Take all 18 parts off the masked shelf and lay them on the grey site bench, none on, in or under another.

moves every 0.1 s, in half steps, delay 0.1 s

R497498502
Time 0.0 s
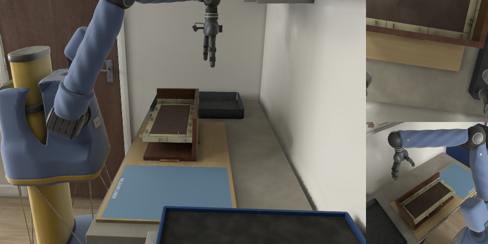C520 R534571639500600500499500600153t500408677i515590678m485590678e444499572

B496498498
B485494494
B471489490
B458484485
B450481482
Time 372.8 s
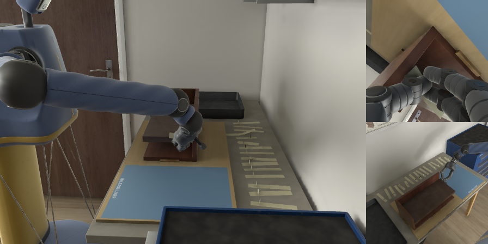C520 R503638553494559580422547460000t500496674i515505676m485504677e404551443

R490494485
R490496492500498500500t500515492
R491498494t500510495i500490496m500495497
R494496495t500512494i500489495m500493497
R493496493
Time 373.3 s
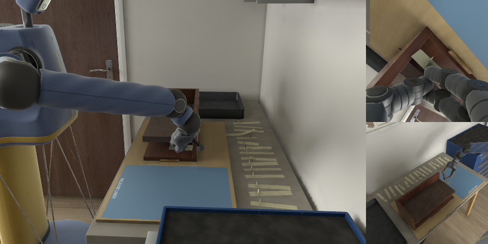C520 R501637550494559580422547459000t500498674i515506677m485500675e401550442

R491496491t500511495i500489496m500494497
R491496491t500508496i500491497m500495498
R493496493t500507497i500492497m500496498
R491496494t500502499i500496499m500501500
R491496494t500498500i500498499m500503500
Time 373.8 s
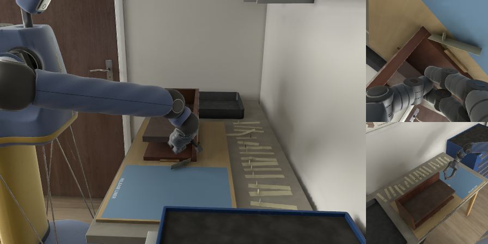C520 R499637548494559580422547459000t500497674i515506677m485501676e400550441

R491496491t500495501i500501500m500506502
R491496491t500494501i500501500m500507502
R490496492t500495501i500499500m500506502
R491496494i500499500m500507502
R493496493t500495501
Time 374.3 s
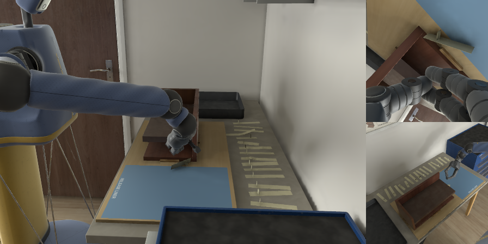C520 R497637545494559580422547459000t500496673i515507677m485501675e397550440

R493496493t500495501m500508503
R493496493t500494501m500509503
R493496493
R493496493t500494501m500510503
R493498493t500494502
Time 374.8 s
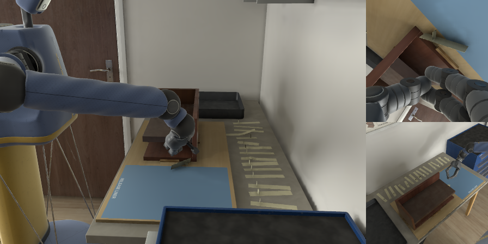C520 R496637542494559580422547459000t500495672i515506677m485500675e395550439

R493498493
R495496493m500511504
hold
Rt500494502
hold
hold
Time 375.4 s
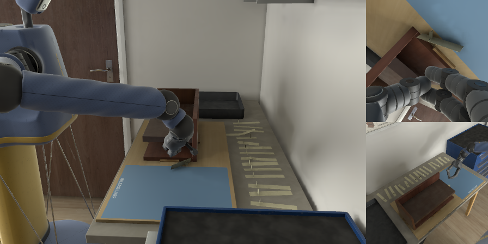C520 R495637541494559580422547459000t500494672i515506677m485500674e393551438

R500498503500502503500t500493502
R502500503499504508500t500490503i500503501m500514505
R505504504496506515500t500486503i500507501m500518505
R511508505493508522500t500485504i500508501m500519505e535488519
R513512505492510530500t500493501m500508501
R515512507490512534500t500499501m500502500
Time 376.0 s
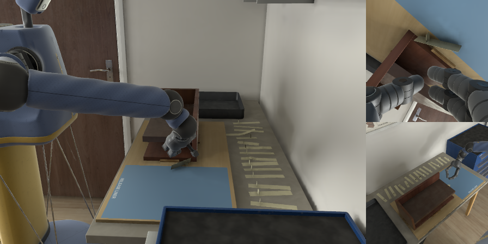C520 R497638541491560579416538462009t500482675i515511678m485516679e398549440

R515514507488512535500i500501500m500499500
R513514505488512535500t500502501m500498500
R513514505487514534500t500502501
R515512507487514534500t500502501m500498500
R515512507487514534500t500502500m500498499
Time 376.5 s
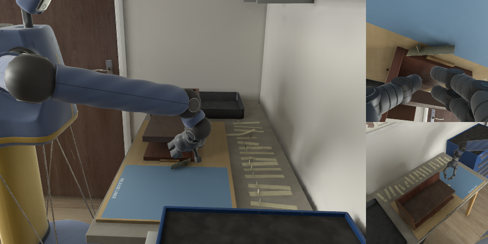C520 R501643542479563574404501472012t500482676i515514678m485517679e413547449

R515514507487512534500
R515514507486512532500t500501500
R515514507484514533500t500501500m500499500
R515514507484514533500
R515512507485512530500t500501500m500499500
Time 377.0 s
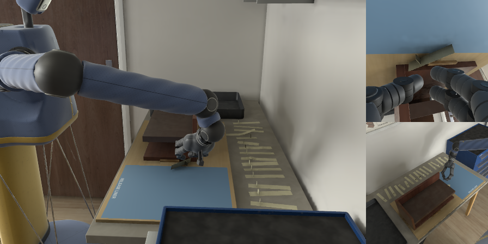C520 R505647543468564570406468486009t500484676i515514678m485515678e427547460

R515510507485512527500
R512510506486510525500
R505508504490506517500
R502502503492504510500
R500498503496502505500
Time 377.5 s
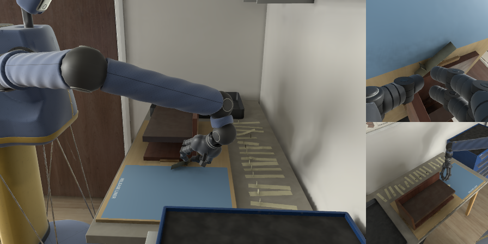C520 R509650543461564566414449499008t500484676i515514678m485514678e436546468

hold
hold
hold
Rm500508499
Rm500509500
Rm500510500
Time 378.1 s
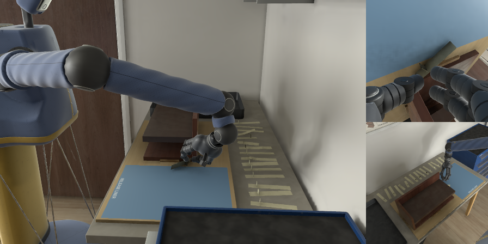C520 R509650543460564566415447500009t500484676i515514678m485517678e437546470

Rm500512501
Rm500512501
Rm500512501
Rm500512500
Rm500512500
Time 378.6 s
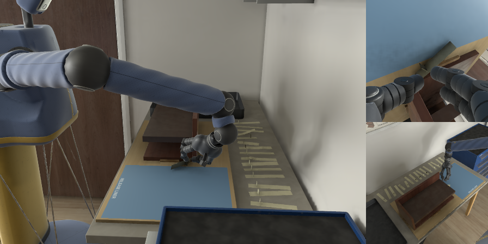C520 R509650543460564566415447500018t500484676i515514678m485534679e437546470

Rm500511499
hold
hold
hold
Rt500504500i500495500m500496500
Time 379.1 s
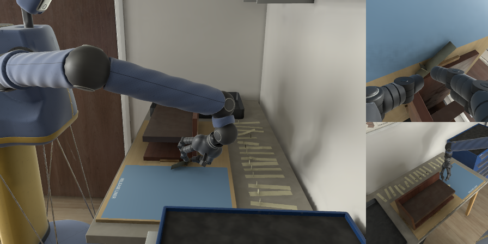C520 R509650543460564566415447500024t500484676i515514678m485546678e437546470

Rm500495500
Rt500504500i500494500
Rt500504500i500495500m500495500
Rt500504500m500495500
Rm500495500
